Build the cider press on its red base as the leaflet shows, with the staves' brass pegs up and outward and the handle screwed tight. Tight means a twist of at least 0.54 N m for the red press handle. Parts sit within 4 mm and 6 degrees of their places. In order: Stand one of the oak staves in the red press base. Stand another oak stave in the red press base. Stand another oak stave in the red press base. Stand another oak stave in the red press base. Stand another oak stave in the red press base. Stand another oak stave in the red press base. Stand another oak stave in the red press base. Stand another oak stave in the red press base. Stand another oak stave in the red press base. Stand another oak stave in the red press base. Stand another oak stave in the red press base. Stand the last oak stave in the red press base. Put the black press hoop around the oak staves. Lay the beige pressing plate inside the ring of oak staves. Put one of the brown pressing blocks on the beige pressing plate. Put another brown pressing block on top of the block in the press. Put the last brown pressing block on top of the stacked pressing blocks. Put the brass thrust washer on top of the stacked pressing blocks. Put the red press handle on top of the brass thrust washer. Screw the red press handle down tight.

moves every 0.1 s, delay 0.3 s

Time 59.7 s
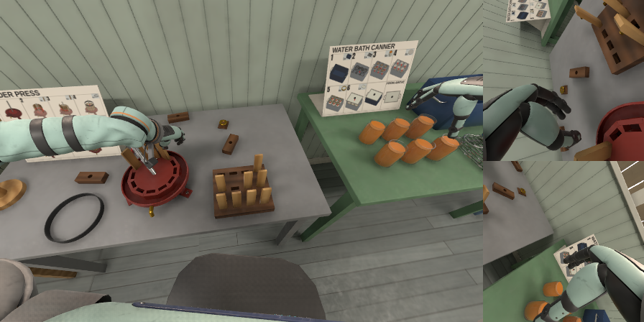C553 R602564329520598506470500595080t513490603i518589604m503590605e627522236 L444608349466590527421489440028t513481604i520440605m506441605e377547289

L541502475492528503500
L540502475494528504500
L539503476495528503500
L539503476496528503500
L538502476498529502500
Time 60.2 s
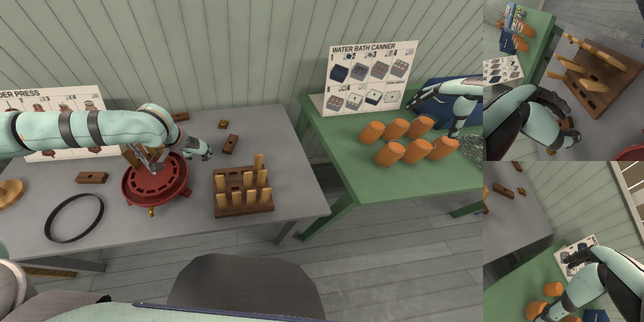C553 R601564329520598506470500595080t513490603i518589604m503590605e627522236 L468610334476593529403477495028t513481604i520440605m506441605e386549300

L537502476499529501500
L538502475500528500500
L538502475500528499500
L537502477500528498500
L536502478500528496500
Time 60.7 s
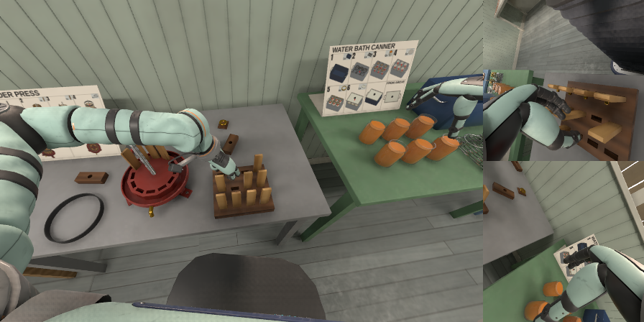C553 R601564329520598506470500595080t513490603i518589604m503590605e627522236 L490612322491593536415474546028t513481604i520440605m506441605e402553311

L534502478500528495500
L533503478500528494500
L533503479500527493500
L533502479499527493500
L533502480498527492500
